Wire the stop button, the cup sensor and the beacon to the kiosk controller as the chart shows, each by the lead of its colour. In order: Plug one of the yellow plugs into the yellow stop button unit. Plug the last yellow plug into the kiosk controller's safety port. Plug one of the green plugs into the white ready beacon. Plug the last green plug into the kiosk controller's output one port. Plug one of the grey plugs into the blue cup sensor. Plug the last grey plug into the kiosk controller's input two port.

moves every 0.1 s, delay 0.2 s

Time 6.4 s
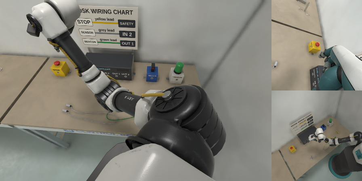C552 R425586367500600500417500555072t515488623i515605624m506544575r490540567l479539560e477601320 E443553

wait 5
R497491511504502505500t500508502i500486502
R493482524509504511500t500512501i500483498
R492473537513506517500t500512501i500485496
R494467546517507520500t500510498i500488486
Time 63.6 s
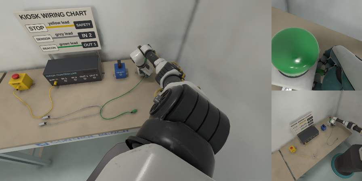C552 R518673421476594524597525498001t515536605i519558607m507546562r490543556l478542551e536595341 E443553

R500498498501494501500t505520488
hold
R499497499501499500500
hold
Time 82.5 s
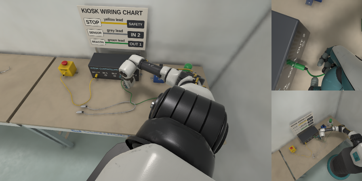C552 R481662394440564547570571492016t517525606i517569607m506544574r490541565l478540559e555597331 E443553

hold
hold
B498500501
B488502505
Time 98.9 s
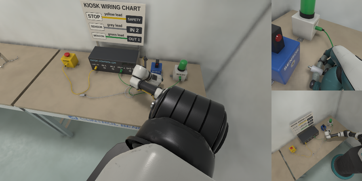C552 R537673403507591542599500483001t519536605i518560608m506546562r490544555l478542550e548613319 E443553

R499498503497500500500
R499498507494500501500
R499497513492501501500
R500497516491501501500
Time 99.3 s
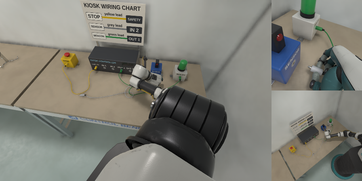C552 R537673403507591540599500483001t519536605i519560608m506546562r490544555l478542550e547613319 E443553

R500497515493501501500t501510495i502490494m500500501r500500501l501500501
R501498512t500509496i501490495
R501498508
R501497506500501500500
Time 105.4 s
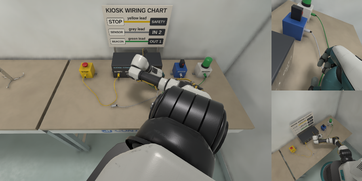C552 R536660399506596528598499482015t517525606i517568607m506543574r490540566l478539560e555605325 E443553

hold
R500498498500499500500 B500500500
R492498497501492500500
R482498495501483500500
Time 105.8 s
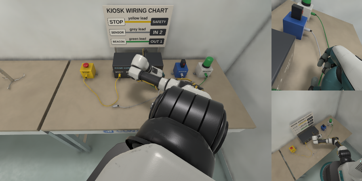C552 R536660399506596528598499482015t517525606i517568607m506543574r490540566l478539560e554605325 E443553

R474499492502474500500
R468500491503468500500
R466500488503465501500
R465499486502464501500
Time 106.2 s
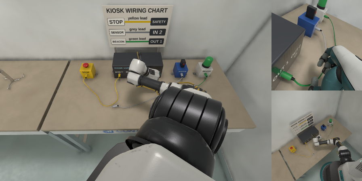C552 R527660397497595531599499511015t517525606i517568607m506543574r490540566l478539560e557606321 E443553

R464499483502463501500
R464499480502463502500
R464499475502463503500
R464499472502463503500
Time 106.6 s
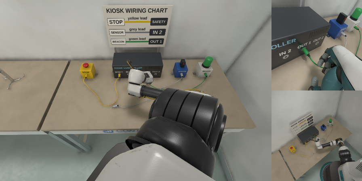C552 R511660391480594528580499560015t517525606i517568607m506543574r490540566l478539560e563608314 E443553

R463499468501463503500
R462501465501463503500
R462506461500463503500
R464512460500464503500
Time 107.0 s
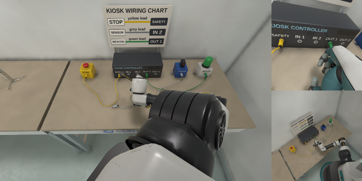C552 R496660378465593515538499593015t517525606i517568607m506543574r490540566l478539560e571605309 E443553

R468518463500469503500
R473522468499474503500
R480518477499481502500
R487512485499487501500
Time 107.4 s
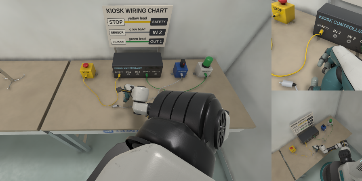C552 R481666362459591497490499599015t517525606i517568607m506543574r490540566l478539560e572610298 E443553

R493506493
R497502498
hold
R499499500500500500500
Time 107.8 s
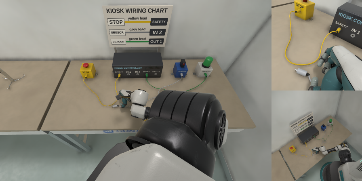C552 R477671356459591489474500597015t517525606i517568607m506543574r490540566l478539560e569614293 E443553

R498500499t500505500i500495500
R493502498
R487505497
R482510497t500499500i500499500
R480514496t500503498i501495498m500500499r500500499l501500499
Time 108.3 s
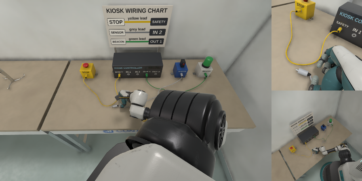C552 R475672356459591489474500597009t517529606i518565608m506543574r490540566l478539560e567616292 E443553

R483515496t500501500i500499500m500500501r500499500l501500500
R489515497t501504498i501494498m500500499r500500499l500500499
R495513499t500499501i499502501m500501501r500500501l500499500
R498509499t500499501
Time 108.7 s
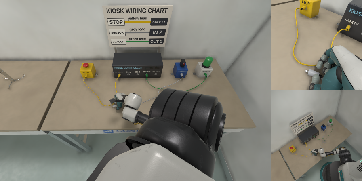C552 R469678355459591489474500597006t517531605i518562607m506543574r490540566l479539559e557623285 E443553

R499505499
hold
hold
Rl500501500
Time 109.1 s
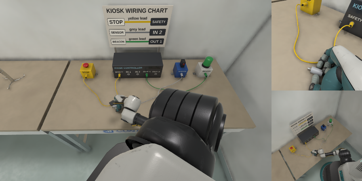C552 R468682354459591489474500597008t517531606i518563608m506544574r490540566l479539559e554625283 E443553

hold
Rt500501500i500499500
Rt500505500i500495500
hold
Ri501495500
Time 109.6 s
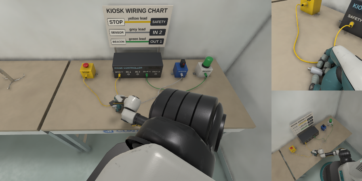C552 R468682354459591489474500597008t517531606i518563608m506544574r490540566l479539559e554625283 E443553

Rt501502498i501496498r500500499
Rt502511493i503488493m500500497r500500497l500500498
Rt503520488i504481487
Rt503521487i504480486m500500497r500500497l501500497
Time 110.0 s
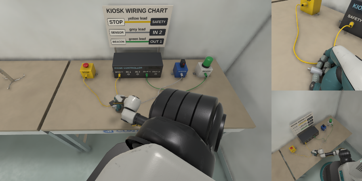C552 R468682354459591489474500597003t517534607i518560608m506544574r490540566l479539559e554625284 E443553

Ri503480487m500500497r500500497
Rm500500497r500500497l501501498
Rm500500497r500500497l500500498
Rt502521487m500500497r500500497l500500498
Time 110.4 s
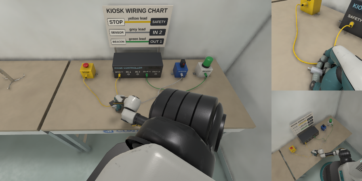C552 R468682354459591489474500597001t518535605i518559607m506544571r490540563l479539557e554625283 E443553

hold
Ri504479486m500500497r500501497l500501498
R499500500
Rm500500497l500501498
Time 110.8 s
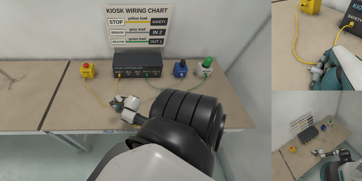C552 R468682354459591489474500597001t518536606i518559607m506544567r490540559l479540554e554625284 E443553

hold
Ri504479486m500501498r499501499l500501498
hold
R499497500
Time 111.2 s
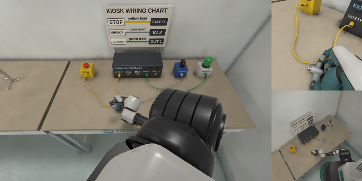C552 R468682355459591489474500597001t518536606i519559607m506544564r490541557l478541552e554625284 E443553

R499487500r500502499
R501476504500503500500
R507469515500511500500
R513467527500520500500
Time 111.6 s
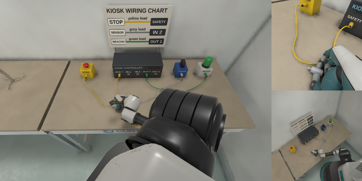C552 R468680355459591489474500597001t517536606i518559608m506545563r490542556l478542551e555625284 E443553

R519470539500528500500
R522477546500533500500
R523487547500536500500
R523495544500537499500
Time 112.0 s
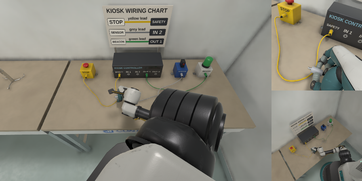C552 R473667366457590500501500600001t517536606i518559608m506545563r490543556l478542550e559621293 E443553

R524498539500537499500
R523498534501537499500
R524498529501537499500
R524500525500537499500
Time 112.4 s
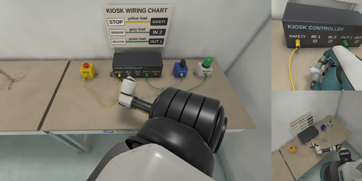C552 R484664385463591521551501586001t518536606i518559608m506545563r490543556l478542550e551621301 E443553

R524503521500537500500
R523507517500536500500
R521514512500534499500
R519517509500529499500
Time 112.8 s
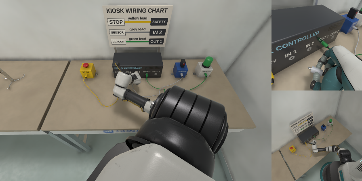C552 R496665397479590537588501548001t518536606i518559608m506545563r490543556l478542550e539623308 E443553

R514515506500522499500
R509510503500515500500
R504505501500508500500
hold
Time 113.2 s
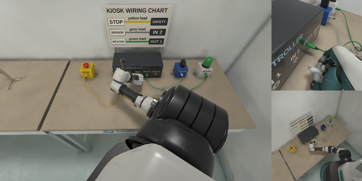C552 R505671402497591542600500507001t518536606i518559608m506545563r490543556l478542550e526622313 E443553

hold
hold
hold
R500498499
R500497499
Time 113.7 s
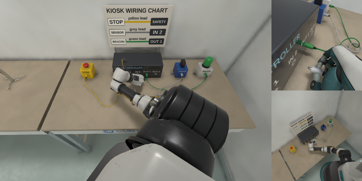C552 R506673402500591542600500500001t518536606i518559608m506545563r490543556l478542550e524621315 E443553

hold
hold
hold
R500498503498500500500
R500498508496500500500
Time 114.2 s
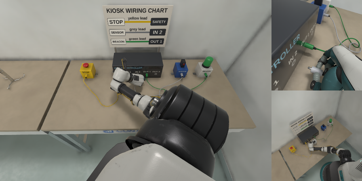C552 R506673402500591542600500500001t518536606i518559608m506545563r490543556l478542550e524621315 E443553

R499497514495500500500
R498497516494500500500
R498497514
R499498510
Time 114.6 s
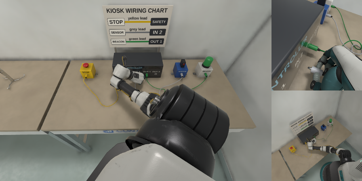C552 R506673407500593537600500500001t518536606i518559608m506545563r490543556l478542550e521619318 E443553

R500498508500501500500
R500496508500502500500
R500496507500504500500
R499496507501506500500
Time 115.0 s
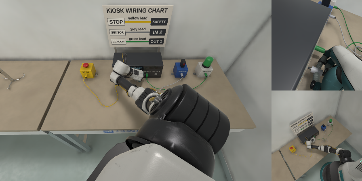C552 R505673411500594534600500499001t517536606i518559608m506545563r490543556l478542550e515615323 E443553

R499496506501505500500
R499496506501503500500
R499498506500502500500
R500498506
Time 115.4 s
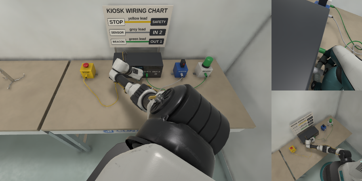C552 R506672414503594534600500492001t515536606i518559608m506545563r490543556l478542550e510612326 E443553

R501497505
R501496505501501500500
R500496505
R499496506
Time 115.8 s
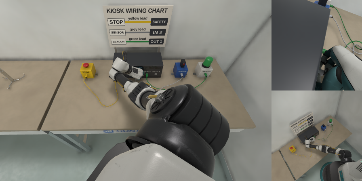C552 R506673415503594534600500491001t515536606i518559608m506545563r490543556l478542550e508611328 E443553

hold
hold
R500497503501496500500
R500498500501493500500t507521487
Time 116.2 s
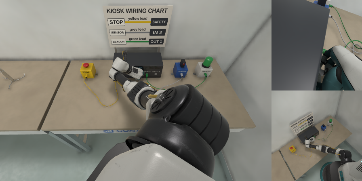C552 R506673415504594534599500490001t515536606i518559608m506545563r490543556l478542550e507610329 E443553

R501498498500493500500
R500498497500494500500
R500498498500496500500
R500498498
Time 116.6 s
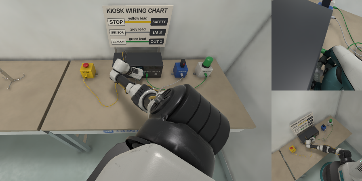C552 R506673414501594535600500498001t517536606i518559608m506545563r490543556l478542550e511613325 E443553

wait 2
Rt502512494i502488494
R500498499t499500500i500499500
R500498500t500498500i500502500
Rt500496500i500504500
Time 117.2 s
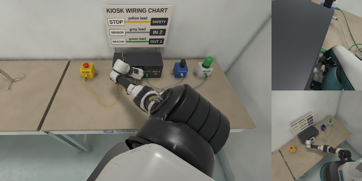C552 R506673413500594535600500500001t518536606i518559608m506545563r490543556l478542550e513614324 E443553

Rt500491499i499510499m500499503r500499502l500499501
Rt500491499i499510499m500499507r500496504l501498505
Rt500493500i499506500m500498507r500499505l500499504
R500498498t500498501m500499507r500499503l501498504
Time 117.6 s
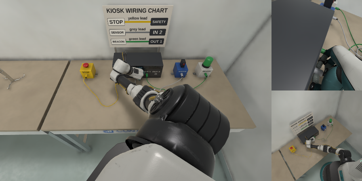C552 R506672414500594535600500500008t517531606i518563608m506545563r490543556l478542551e513614325 E443553

R500495498m500500505r500501504l500499504
R500489498i500499500l501499504
R501482494r500501503l500500504
R501477487m500500501r500500502l500500502
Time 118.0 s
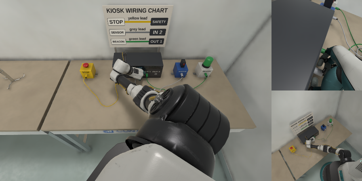C552 R505672414500594535600500500017t517524606i517570608m506543571r490541561l478539555e513614324 E443553

R501478478l500500501
R501481470r500499501
R501486469r500499501
R500489475
